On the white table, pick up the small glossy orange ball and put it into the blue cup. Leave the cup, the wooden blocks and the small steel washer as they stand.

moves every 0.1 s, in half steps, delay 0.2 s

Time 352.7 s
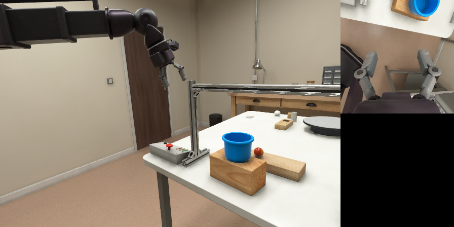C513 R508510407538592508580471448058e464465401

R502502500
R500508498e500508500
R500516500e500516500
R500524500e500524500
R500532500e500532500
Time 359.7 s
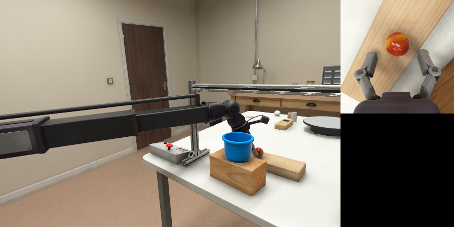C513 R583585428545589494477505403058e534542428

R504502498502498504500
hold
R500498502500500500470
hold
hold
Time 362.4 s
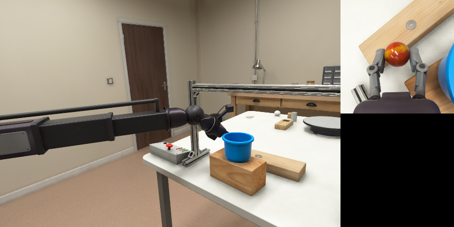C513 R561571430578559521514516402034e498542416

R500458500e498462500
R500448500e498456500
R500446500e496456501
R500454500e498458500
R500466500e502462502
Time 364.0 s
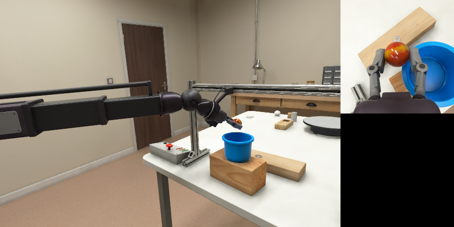C513 R560553418582554518513512402034e494526405

R500548482487502536500
R503546496489500538500
R504542501491500538500
R502538502491498538500
R500536502491498538500
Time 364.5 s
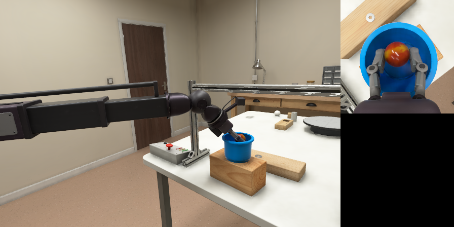C513 R559563404565576509510503401034e502526399

R498530500494498535500
R498516500497498523500
hold
hold
hold
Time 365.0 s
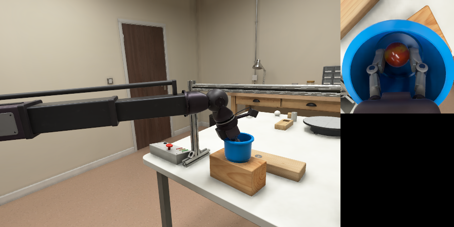C513 R559572405538592504511500401034e514526401

R500500500500500500514
R500500500500500500505
hold
hold
R500498500502500498500
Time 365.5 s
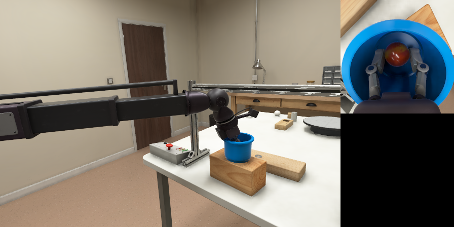C513 R559571405538592504511500401038e515526401

R502490502502500486500
R504478501502500471500
R502470502504502465500
R500466500506502465500
R494464499504500465500
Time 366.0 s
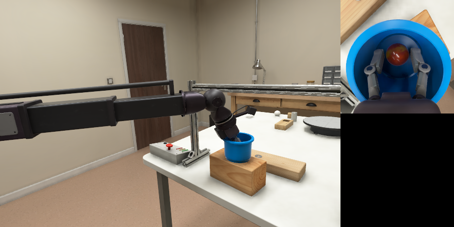C513 R559569405548588505511500401039e510526401

R484460498504500465500
R469456498503500463500
R457456495504500465500
R434466492503500475500
R414480491502500486519
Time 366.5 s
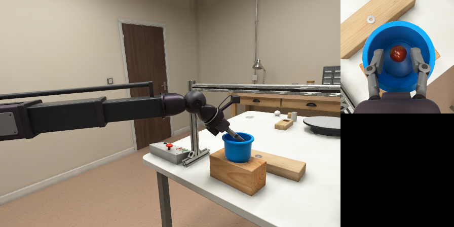C513 R556559404574567508510500401039e494526399

R406500490500500500500
R404516490500500512500
R408522490498500516500
R416518491498500514500
R449510495
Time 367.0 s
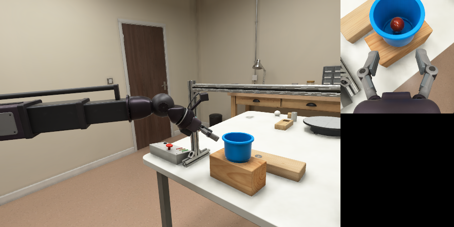C513 R533556402579561509510501401057e469526396

R486504500
hold
hold
hold
hold
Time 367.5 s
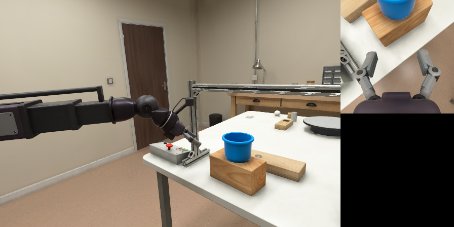C513 R522559401575566508510500401058e460526395

hold
hold
hold
hold
hold
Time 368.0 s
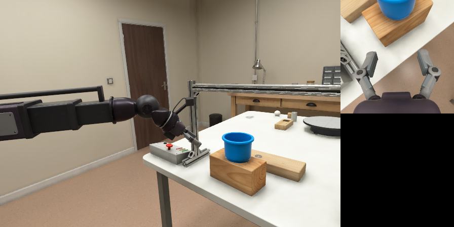C513 R522559401575566508510500401058e460526395

hold
hold
hold
hold
hold
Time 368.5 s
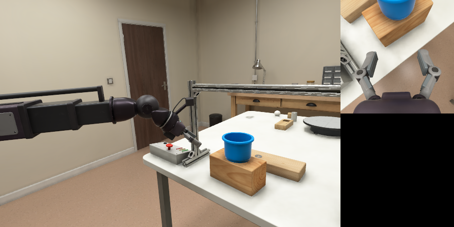C513 R522559401575566508510500401058e460526395

done
